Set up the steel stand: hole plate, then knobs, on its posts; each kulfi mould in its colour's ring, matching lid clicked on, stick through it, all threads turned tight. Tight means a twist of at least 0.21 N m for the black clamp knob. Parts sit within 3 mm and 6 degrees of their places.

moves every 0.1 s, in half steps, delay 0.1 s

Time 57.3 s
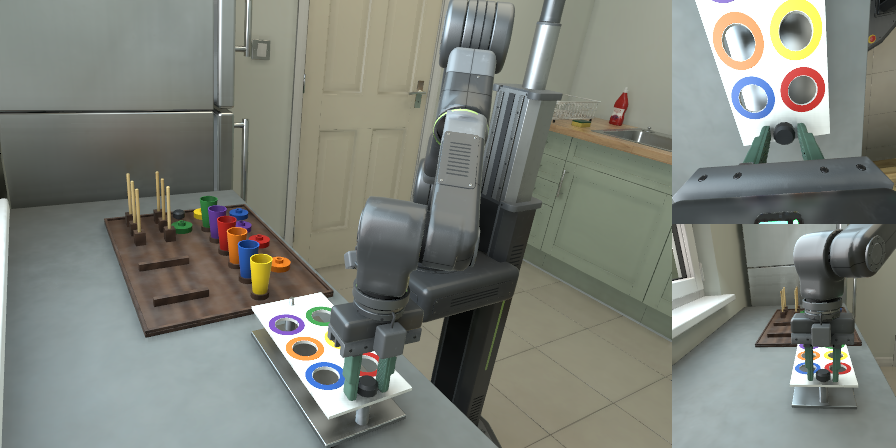C523 R521615381500600500580500560038e553503450

R499496503500388500500
R499498503500388500500
R499498503500388500500
R501498502500388500500
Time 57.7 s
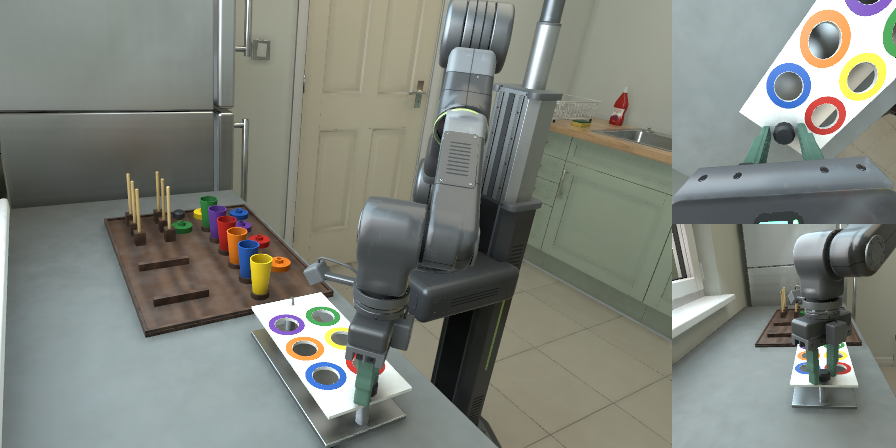C523 R521615381500600500510500600038e553503450

R501498502500388500500
R502498503500390500500
R502498503500390500500
R501498502500388500500
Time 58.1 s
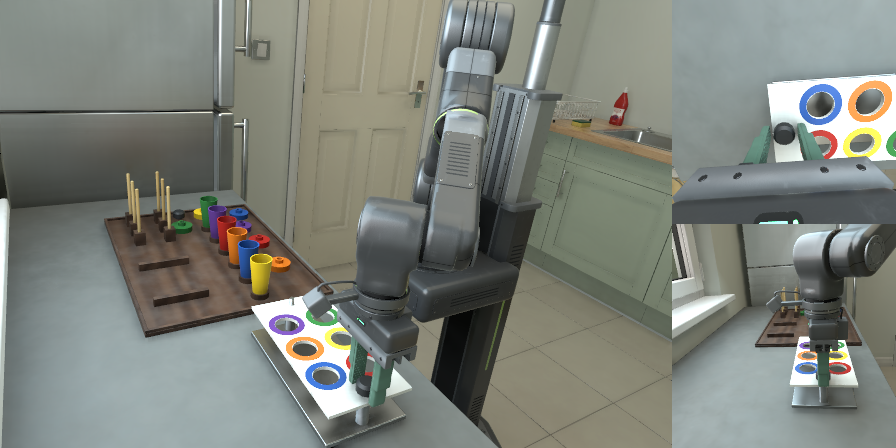C523 R521615381500600500433500574038e553503450

R499498503500388500500
R499498503500388500500
R499498503500390500500
R501498502498394501500
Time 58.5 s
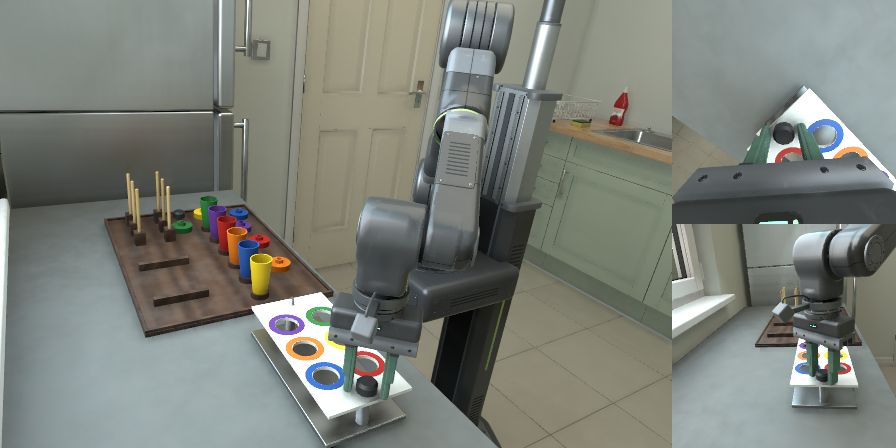C523 R521615381500600500400500499038e553503450

R501498502498406501500
R502498503500442500500
hold
hold
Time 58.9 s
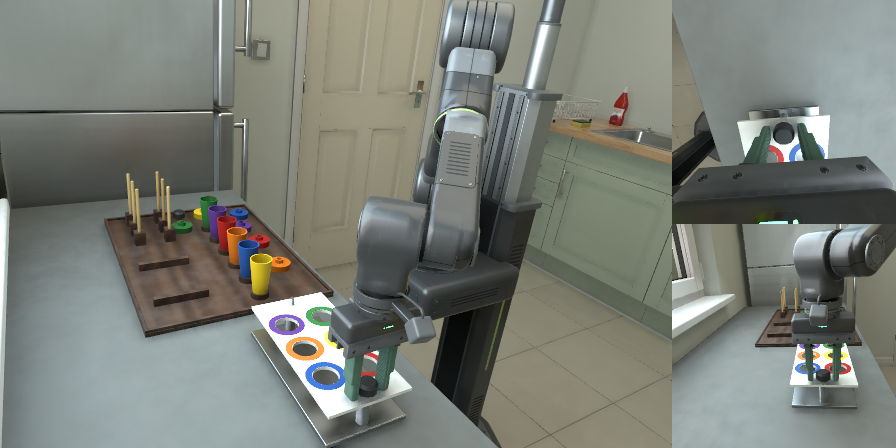C523 R521615381500600500415500447038e553503450

R499498503500500500462
hold
hold
R501498502
hold
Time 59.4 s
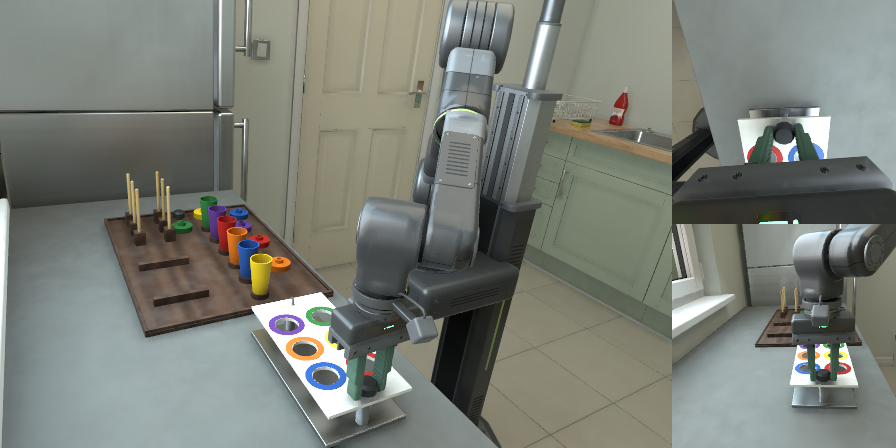C523 R521615382500600500415501447029e553503450

hold
R501498502498506501500
R501498502498536501500
R501498502498568501500
R501498502500592500500
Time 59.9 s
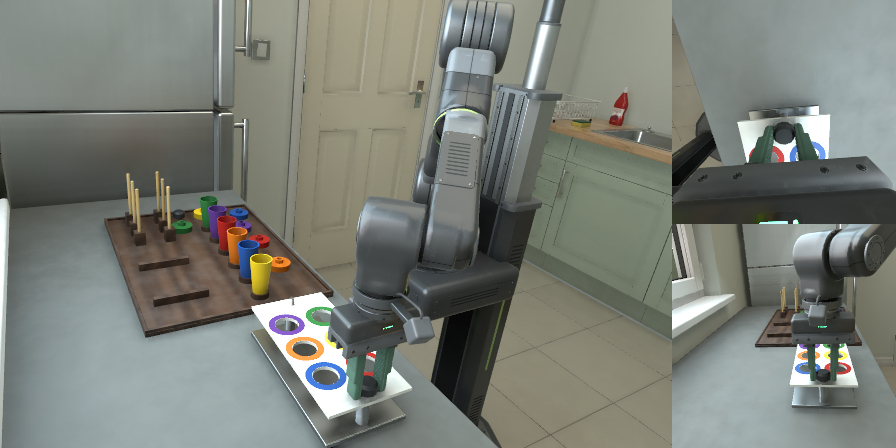C523 R521615382500600500407500463029e553503450

R501498502500606500500
R501498502500610500500
R501498502500610500500
R501498502500612500500
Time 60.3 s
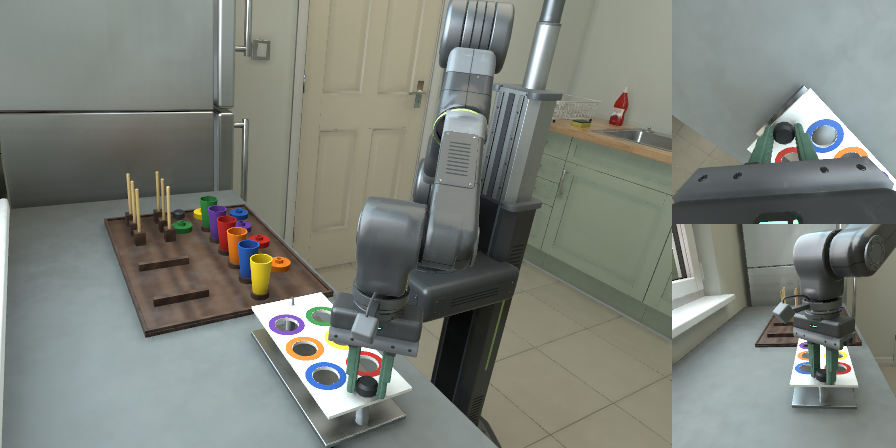C523 R521615382500600500408500539029e553503450

R501498502500610500500
R499498503501600502500
R499498503501586502500
R499498503500564500500
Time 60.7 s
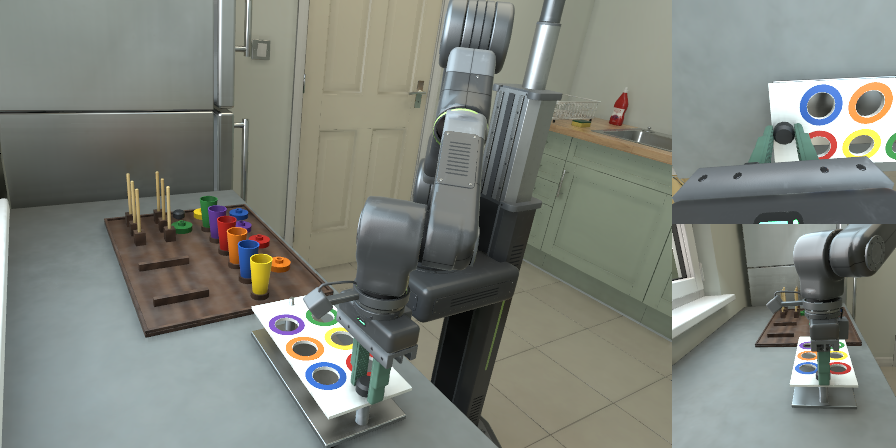C523 R521615381500600500462500592029e553503450

R499498503500544500500
R499498503500542500500
R501498502500550500500
R501498502500552500500
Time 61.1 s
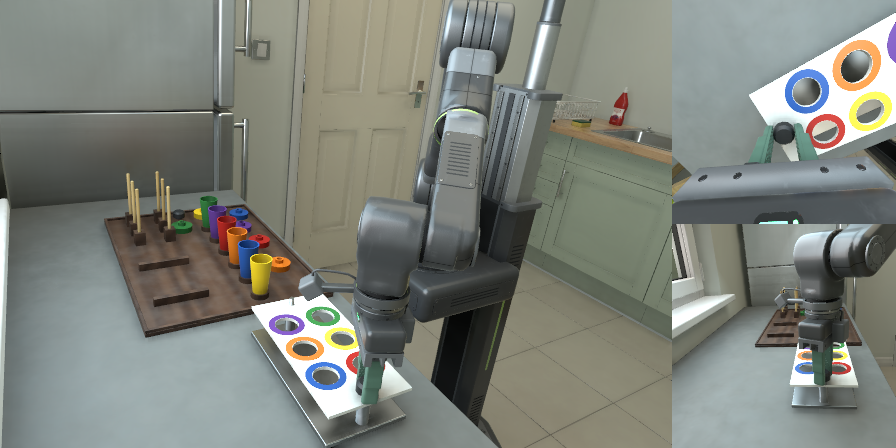C523 R521615381500600500498500600029e553503450

R499498503500552500500
R499498503500554500500
R501498502500554500500
R501498502500544500500
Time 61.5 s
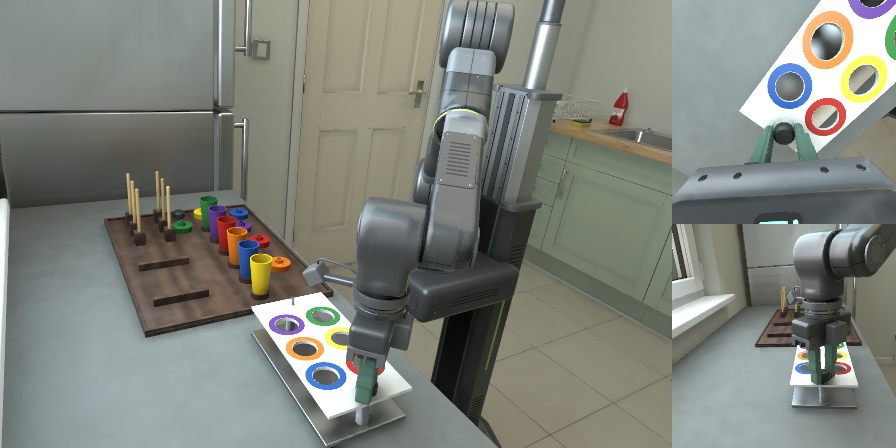C523 R521615381500600500537500593029e553503450

R501498502500534500500
R501498502500522500500
hold
hold
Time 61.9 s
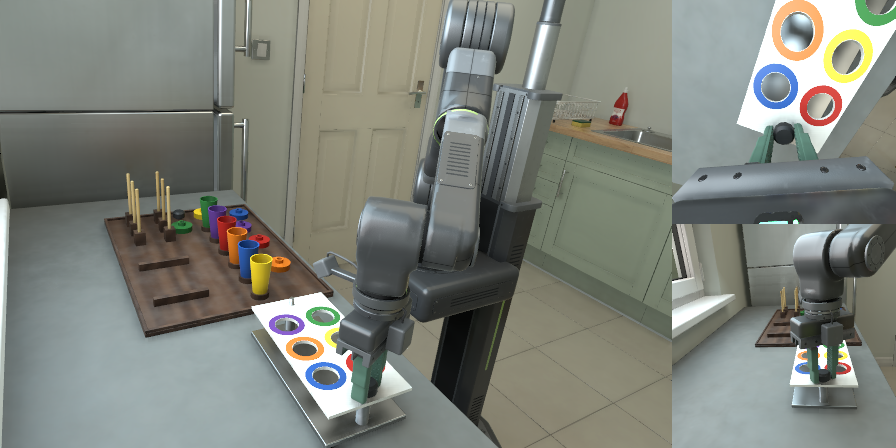C523 R521615381500600500555500583028e553503450

R501498502500502500518
hold
hold
hold
hold
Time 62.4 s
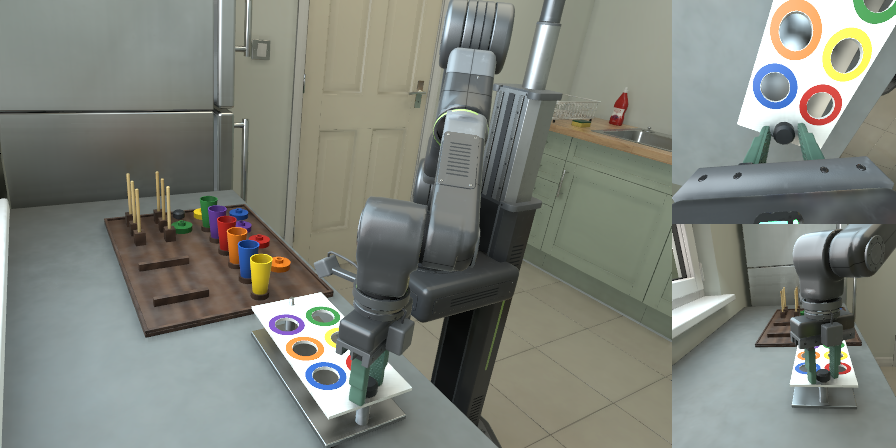C523 R521615381500600500556500583046e553503450

hold
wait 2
R500488504
R497474507
R491454517
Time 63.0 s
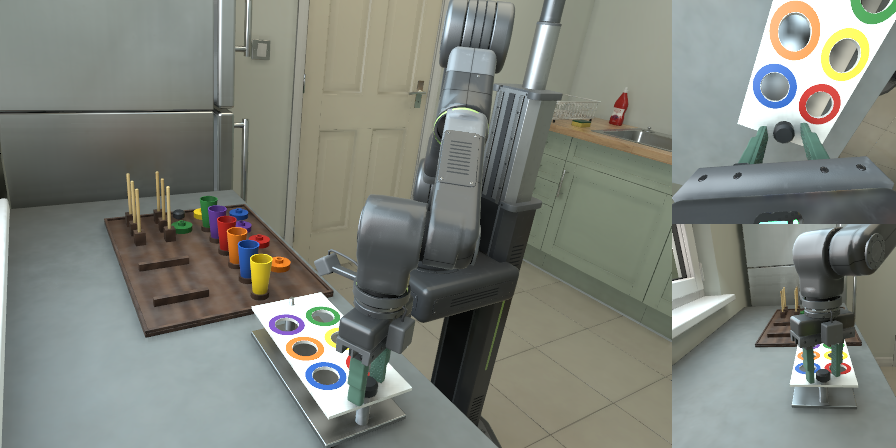C523 R520613382500600500556500583046e553502451

R482440532498498501494
R467438554498496501500
R453446573500496500500
R445462584502496499504
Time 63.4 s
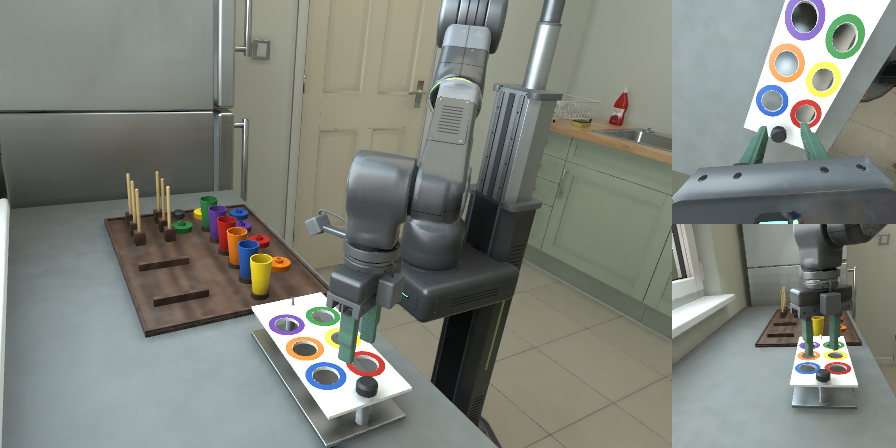C523 R514601392500600499554501584040e551494462

R442476590502496499500
R441486592500494500500
R441490592
R442496593501496502500
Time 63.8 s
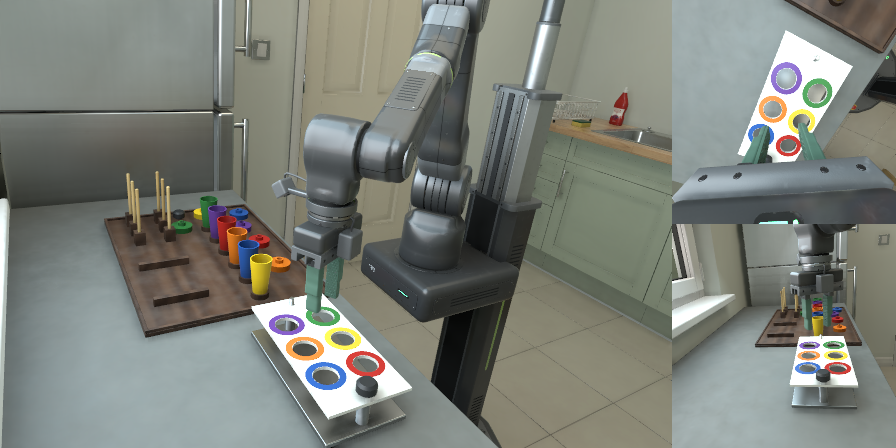C523 R501597411501600499551500586040e547488474

R442500593501494502500
R441502592
R439502593500496500500
R442502593501494502500
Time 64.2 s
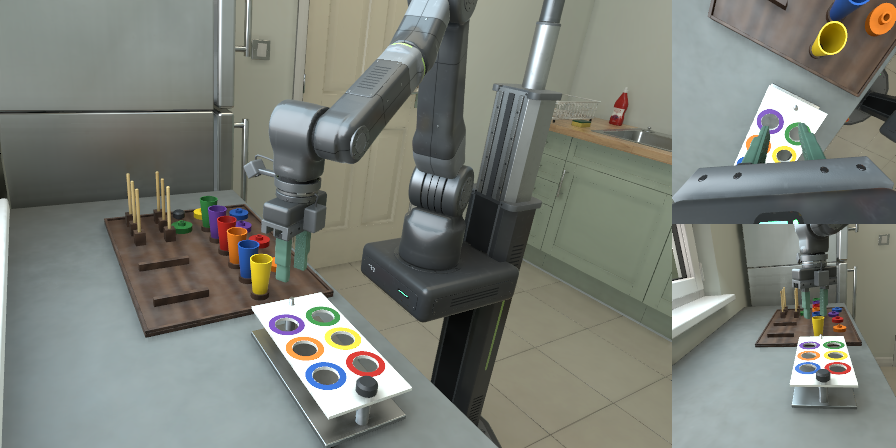C523 R488598431500600499548501588040e543486483

R442502593501494502500
R441504592503496501500
R441504592502496499500
R441504592500496500500
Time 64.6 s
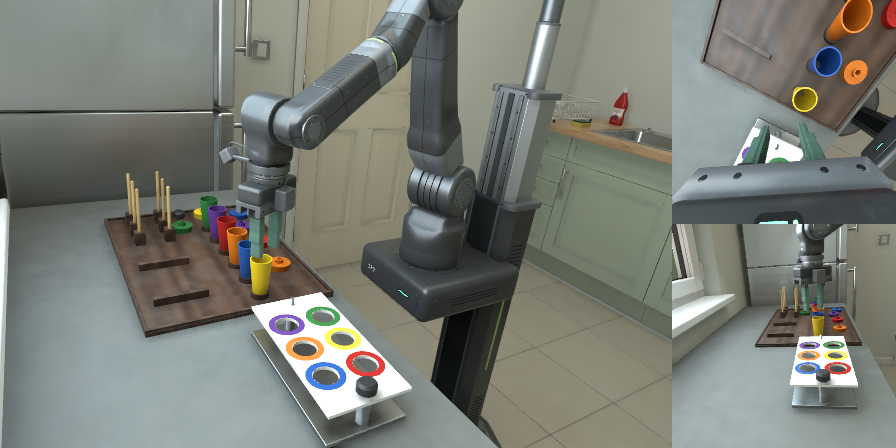C523 R475599451501600500545500589040e538485490

R442504593501496502500
R441504592501494502500
R442504590501494502500
R441504592501496502500
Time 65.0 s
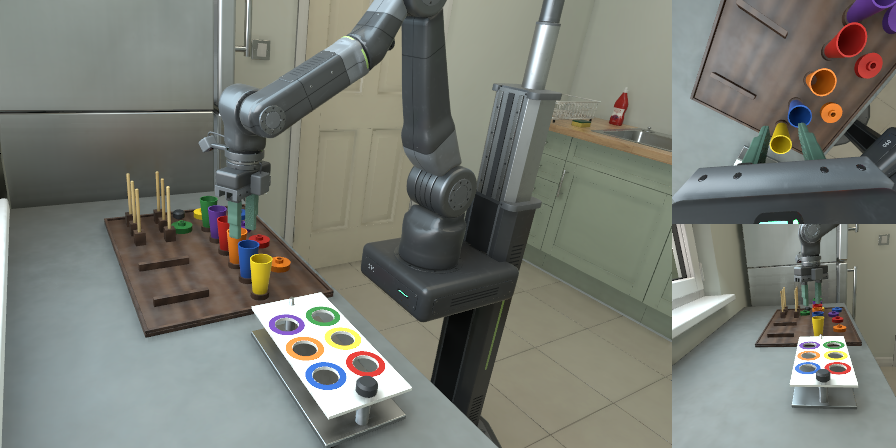C523 R462600471500600499541501591040e531485496

R441502592501496502500
R441502592502496499500
R442504590502496499500
R442504590501494502500
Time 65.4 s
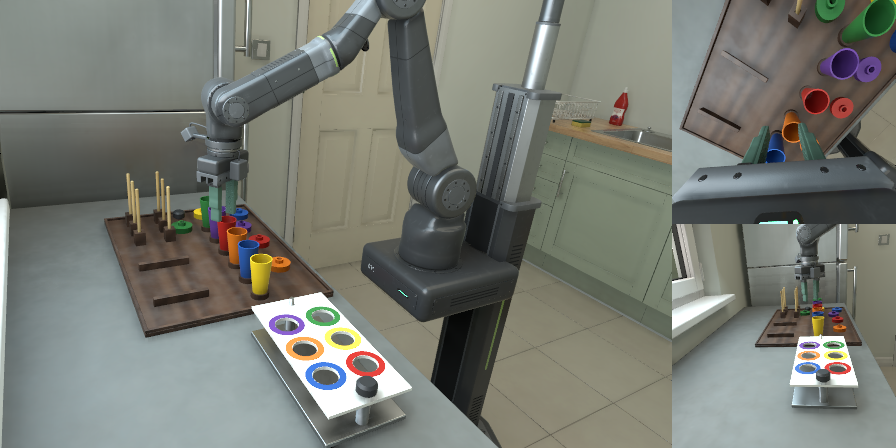C523 R449601491501600499538500592040e523488502

R442504590501494502500
R442502590501496502500
R442504590501496502500
R442502590501496502500
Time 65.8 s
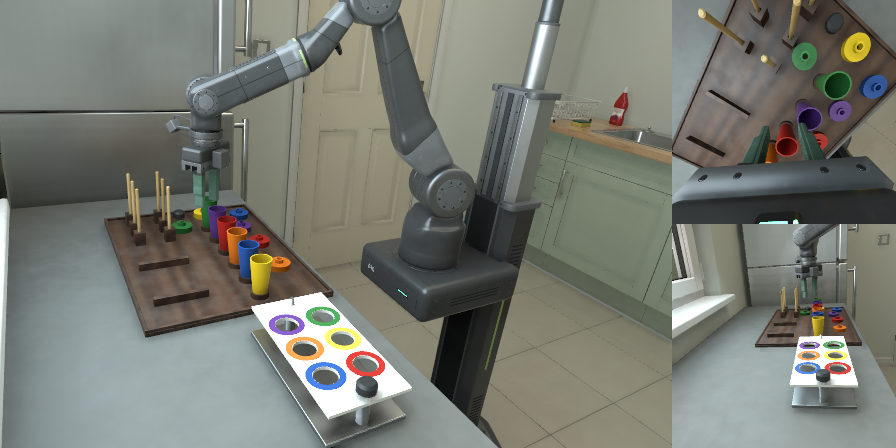C523 R436602510500600499535500594040e513492509

R441504589500496500500
R442508590500494500500
R444514589
R447520583503496501500
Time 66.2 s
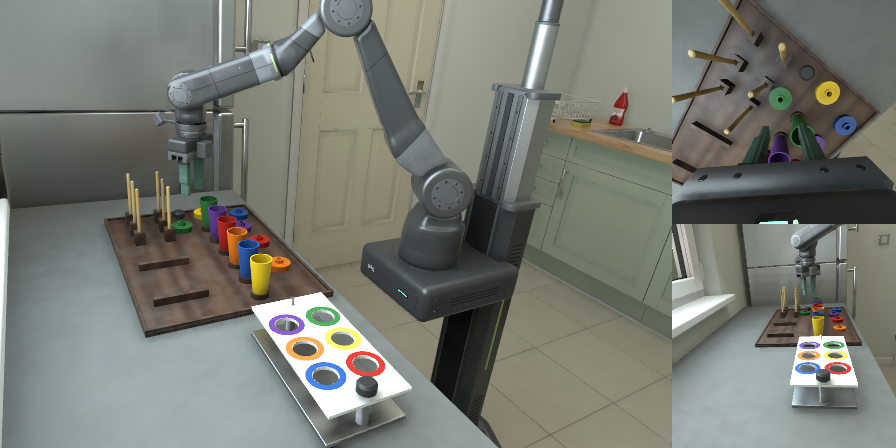C523 R423604530500600499531501595040e502499517

R453528573503496501500
R466536553501496502500
R479540536
R491532517
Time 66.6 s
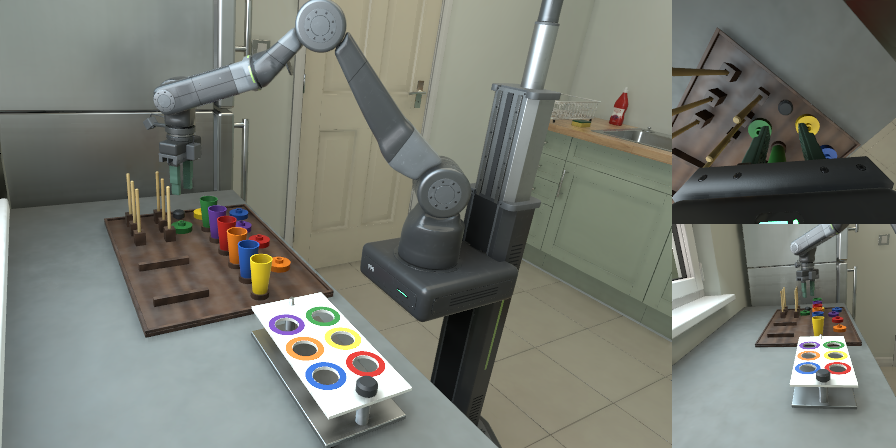C523 R414612543500600500529500596040e493507523

R499520505
R502508499
R502502499
hold
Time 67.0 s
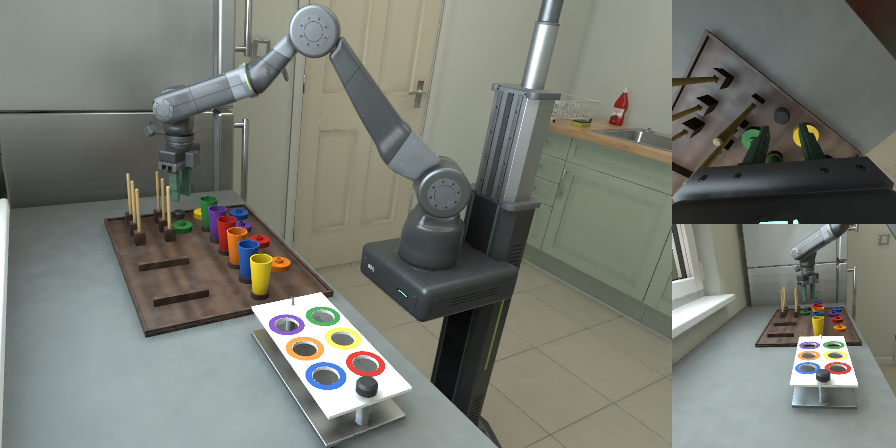C523 R414615543500600500529500596040e491509523

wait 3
R503498498
R504496495
hold
R503498498
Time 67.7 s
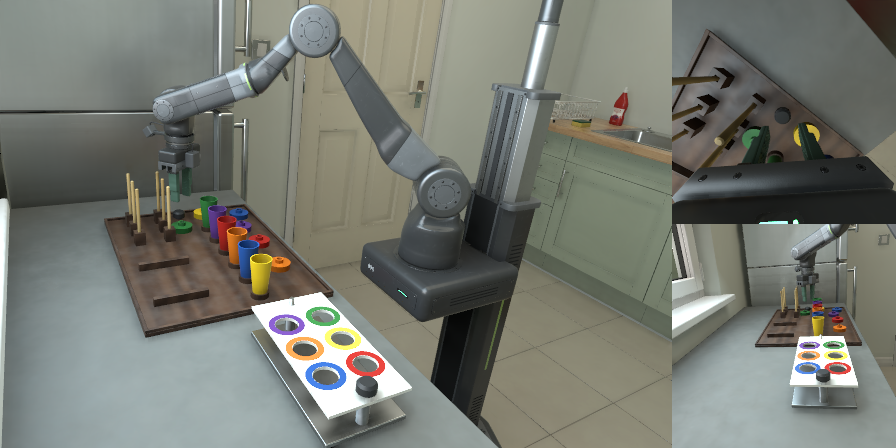C523 R414615543500600500529500596040e491509523

hold
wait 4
R503506501
R502518499
R502534499500498500500
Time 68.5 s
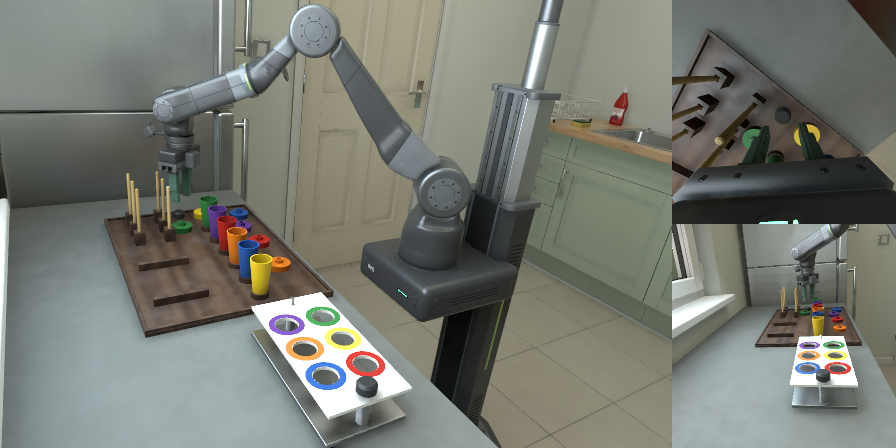C523 R414616543500600500529500596040e490509523

R501544497500496500500
R503542498
R503532498
R502520499
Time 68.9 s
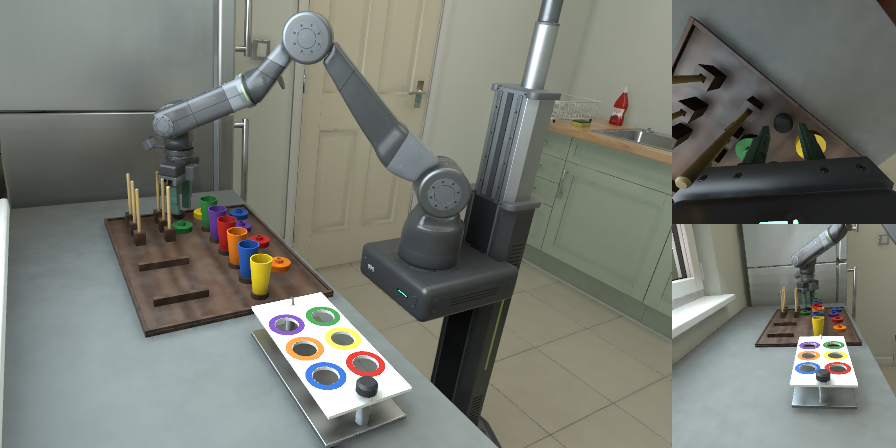C523 R414625543500600500527500596040e487513523

R502512499
R502504499
hold
R502498499500498500460
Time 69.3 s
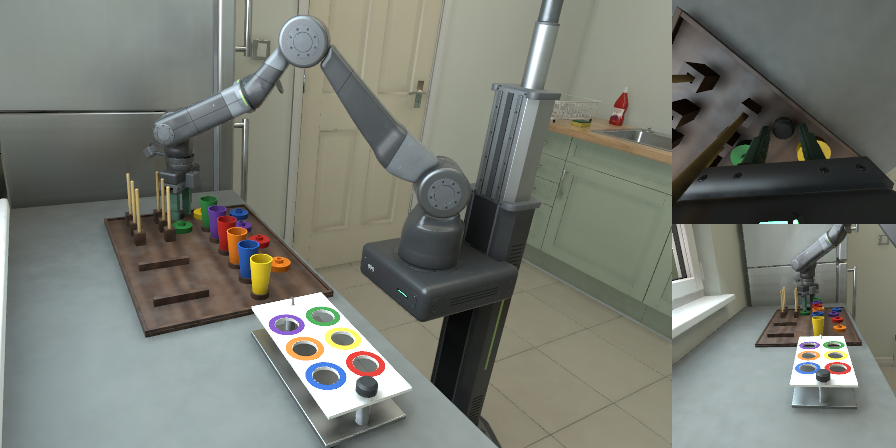C523 R414628543500600500527500596040e486514523

hold
R503498501
hold
hold
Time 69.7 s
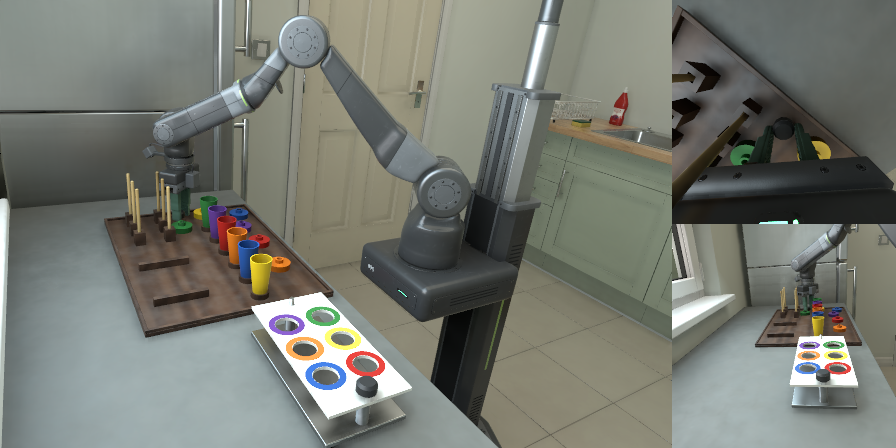C523 R414628543500600500526500596029e486514523

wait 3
R502486499
R502470499
R503446498
R508426493500498500500
